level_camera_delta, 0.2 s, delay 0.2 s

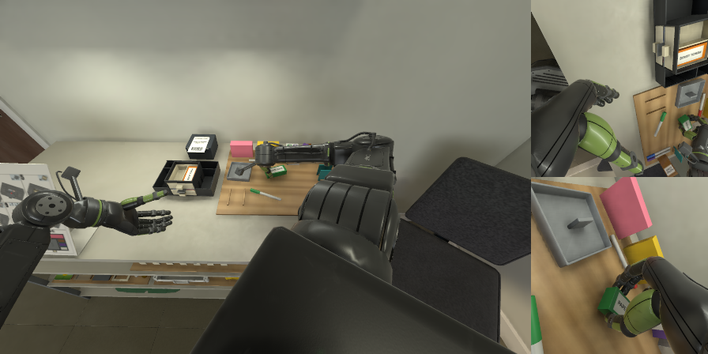R 14 581 572, 32 94 12, -33 0 94, 34, tips 15 22 124, 23 70 125, 6 70 125, -10 40 59, -21 40 53. L -281 443 302, 85 24 48, 30 -95 -4, 96, tips 15 12 123, 21 -106 124, 4 -106 125, -13 -107 122, -28 -104 102. Base. Head -58 47. Camera 620, 0 73 68, 100 0 0

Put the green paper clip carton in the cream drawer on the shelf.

R499463501500500500485t502521494i500489498m500490497r499502497l500501499 L500500500t500500500i500500500m500500500 B500500500
